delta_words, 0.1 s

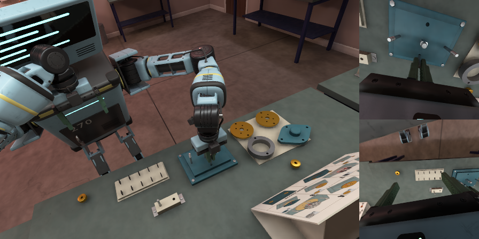R -372 378 484, 0 100 0, 84 0 54, 110. L 16 599 434, 0 100 0, 92 0 38, 7. Base. Camera 676, -11 67 74, 99 16 0

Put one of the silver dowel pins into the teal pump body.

L down 1 tipaway 0 close 7
